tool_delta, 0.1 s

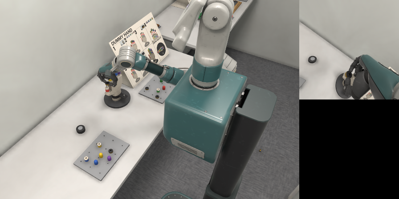R -196 823 906, -3 100 1, -85 -4 53, 8, tips 18 30 106, 18 62 108, 6 44 68, -9 41 60, -21 40 54. Base. Camera 1809, 0 71 70, 100 0 0

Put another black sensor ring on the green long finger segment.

R470516474500500500497t500501499i500497500m500500501r500500500l500500500 B500500500
